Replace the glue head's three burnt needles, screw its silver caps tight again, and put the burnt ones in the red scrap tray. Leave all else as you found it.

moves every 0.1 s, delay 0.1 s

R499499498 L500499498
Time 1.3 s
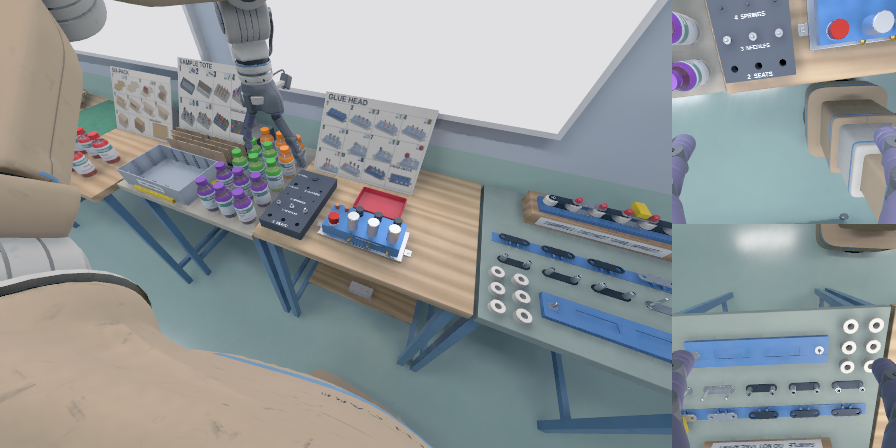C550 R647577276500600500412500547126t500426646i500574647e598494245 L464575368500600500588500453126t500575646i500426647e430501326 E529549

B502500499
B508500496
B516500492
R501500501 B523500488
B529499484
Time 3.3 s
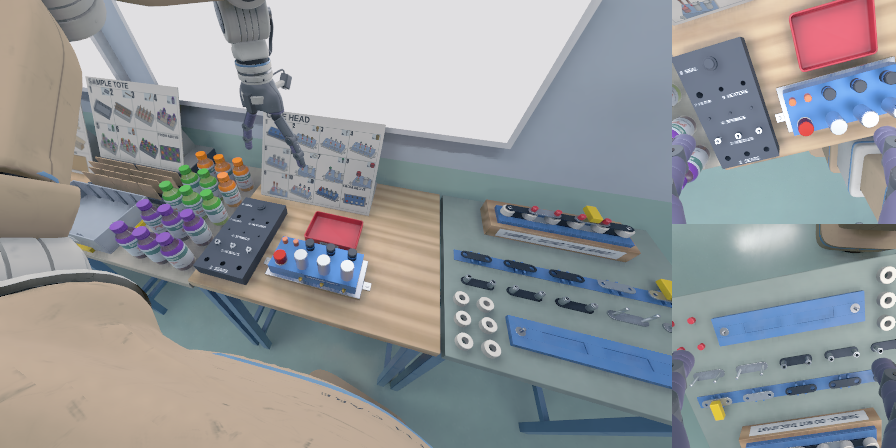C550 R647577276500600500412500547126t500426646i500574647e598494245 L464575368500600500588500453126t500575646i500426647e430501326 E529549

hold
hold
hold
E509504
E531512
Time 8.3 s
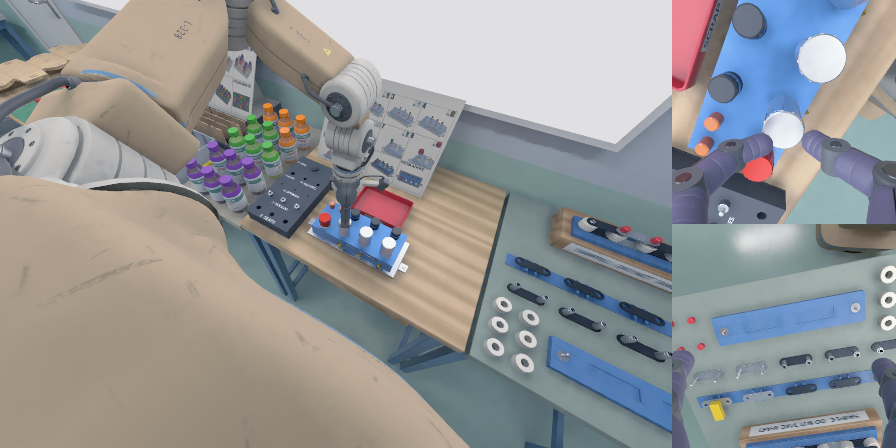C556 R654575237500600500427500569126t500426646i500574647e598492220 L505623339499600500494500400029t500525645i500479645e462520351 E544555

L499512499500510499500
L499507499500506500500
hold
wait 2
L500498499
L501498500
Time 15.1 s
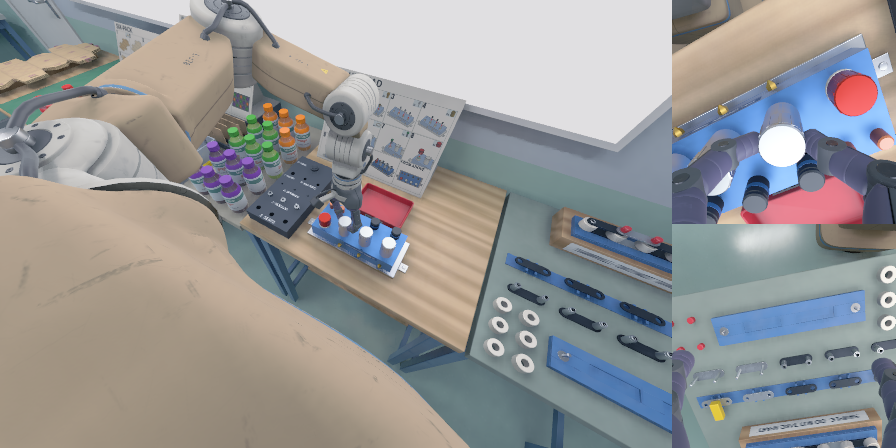C556 R654575237500600500427500569126t500426646i500574647e598492220 L505627340500600500439500580025t500520645i500478646e459534353 E544555

L499499498500466500500e503495500
L499499498500461500500e503494500
L499498498500458500500e502498500
L499498498500454500500e500503501
L499499498500454500500t500465481i500549467e501503500
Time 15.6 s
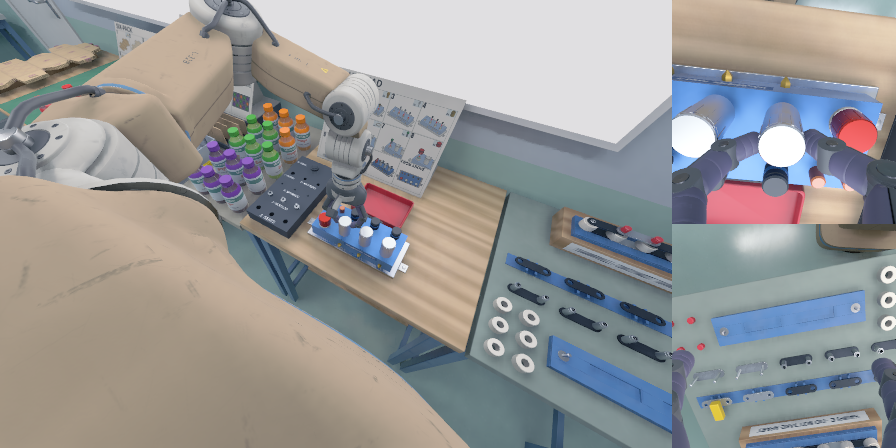C556 R654575237500600500427500569126t500426646i500574647e598492220 L505627340500600500404500529025t500520645i500478646e459534353 E544555

L499498497500454500500e502498500
L499498498500456500500e503497499
L500499498500458500500e503499500
L500499498500461500500e502502500
L500499498500468500500e501502501
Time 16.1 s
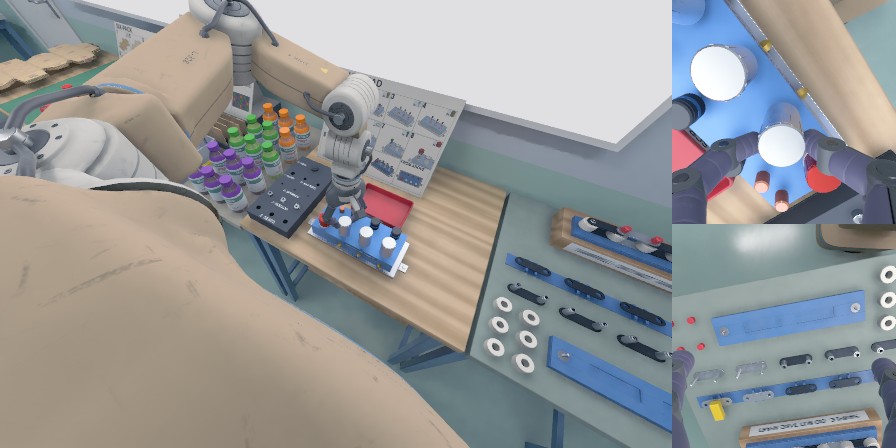C556 R654575237500600500427500569126t500426646i500574647e598492220 L505627339500600500412500453025t500520645i500478646e459533353 E544555

L500499498500475500500
L500499499500484500500
hold
hold
hold
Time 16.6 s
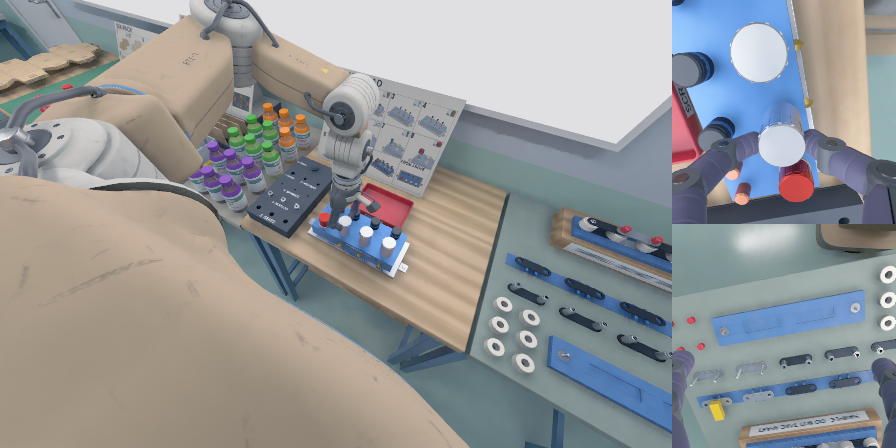C556 R654575237500600500427500569126t500426646i500574647e598492220 L505627339500600500435500424025t500520645i500478646e459534353 E544555

L499498499
L499496499
L499495499
L499494499
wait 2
L499495498t500481492i500529487
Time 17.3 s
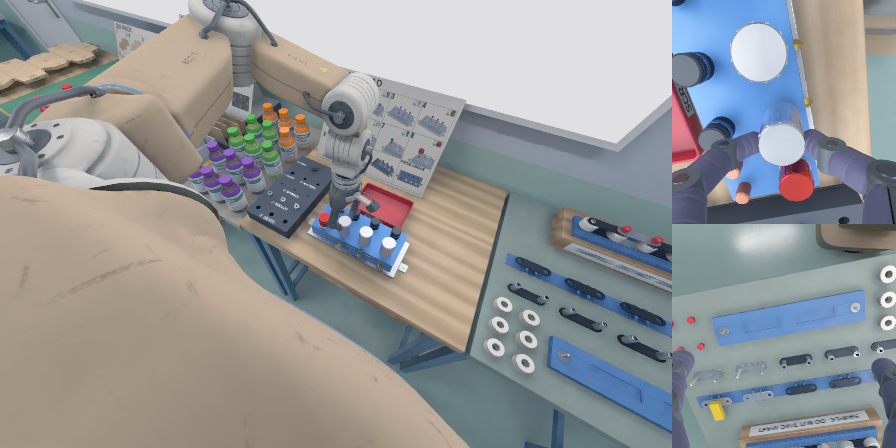C556 R654575237500600500427500569126t500426646i500574647e598491220 L505626339500600500435500424025t500520645i500478646e459534353 E544555

L499497498t500500499i500501500
L500498499t500502500i500498500
L500499499500502500500t500504500i500497500
L500500499500509500500t500503500i500497500
L500500499500518500500t500502500
L499499499500525500500t500503500i500499500
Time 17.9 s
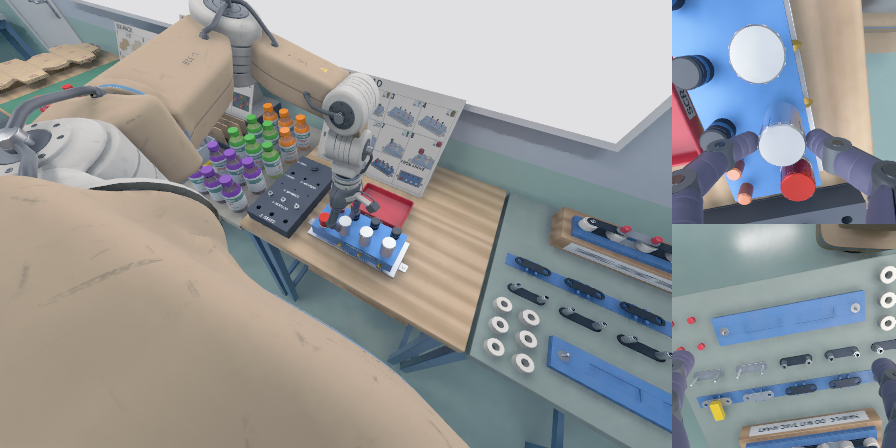C556 R654575237500600500427500569126t500426646i500574647e598491220 L505626339500600500431500427034t500524645i500474646e459534353 E544555

L499498499500529500500
L499498499500531500500t500502500i500499500
L499499499500534500500e504495499
L499499499500537500500t500501500e504495499
L499498499500539500500e504495499
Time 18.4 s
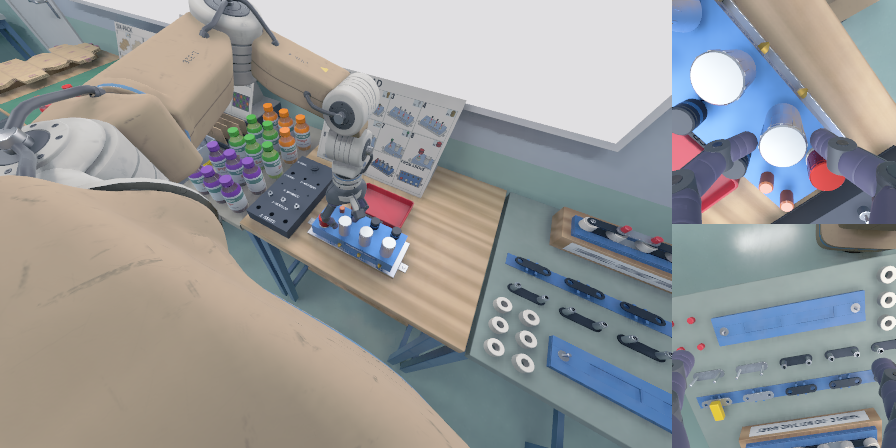C556 R654575237500600500427500569126t500426646i500574647e598492220 L505626339500600500405500470038t500528646i500473646e460533353 E544555

L499498499500540500500e504496499
L499499500500543500500e504496499
L499499500500546500500
L500498500500547499500
L500498499500549500500
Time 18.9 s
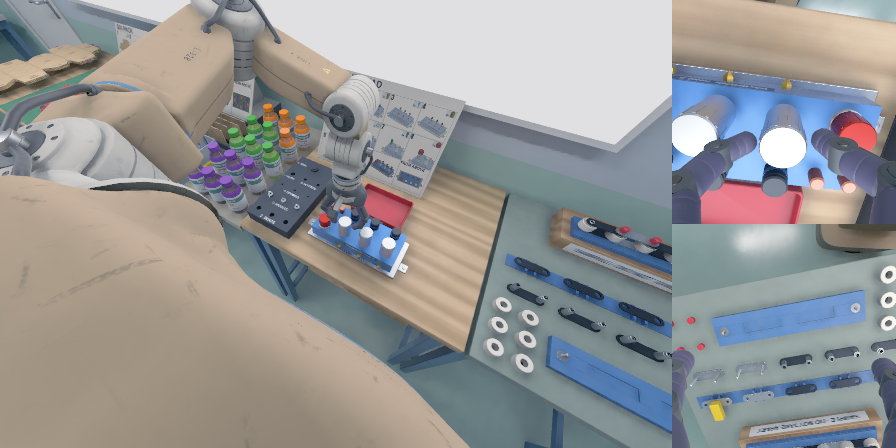C556 R654576237500600500427500569126t500426646i500574647e598492221 L505627339500600500409500542039t500528646i500472646e461531353 E544555

L499499499501550500500
L499499499501552500500e506494498
L499499499500552500500e505493498
L500498499500554500500e505493498
L500498499500554500500e504495499
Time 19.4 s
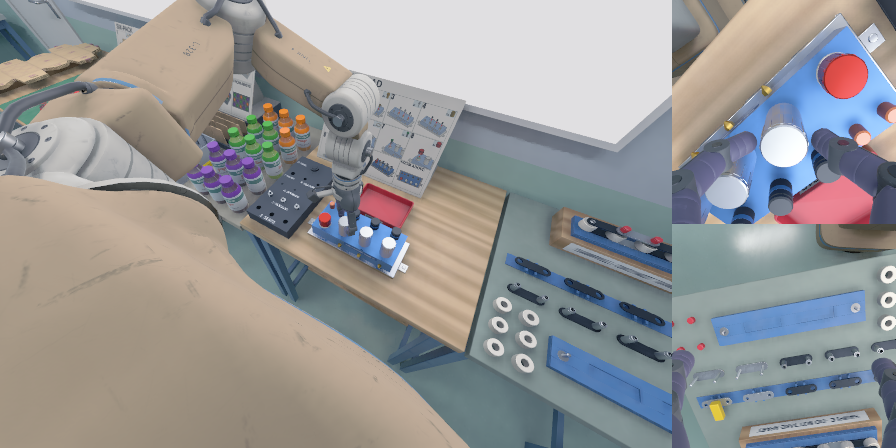C556 R654575237500600500427500569126t500426646i500574647e598492220 L505627340500600500476500597039t500528646i500472646e462528353 E544555

L499498499500556500500e504495499
L499499499500556500500
L499499499500555500500e501503500
L500499499500555500500
L499499499500554500500
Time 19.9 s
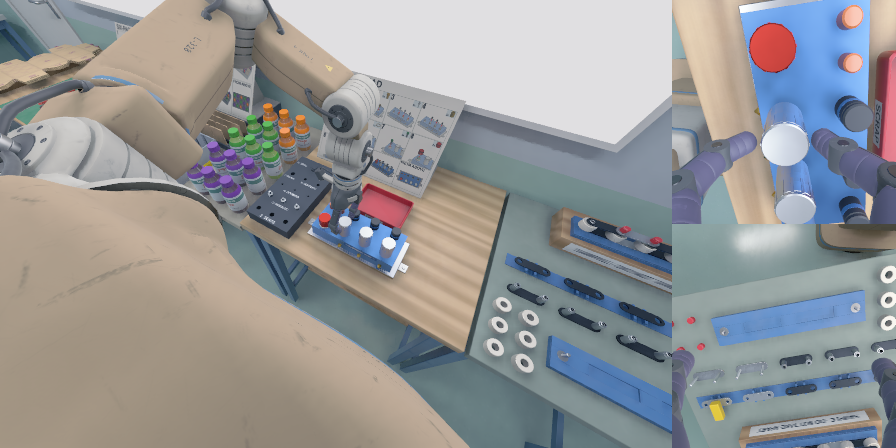C556 R654576237500600500427500569126t500426646i500574647e598492221 L505627340500600500566500575039t500528646i500472646e462527352 E544555

L500499499500553500500
L499499499500552500500e501502500
L499499499500552499500e500503500
L498498499500550499500
L499498499500549500500
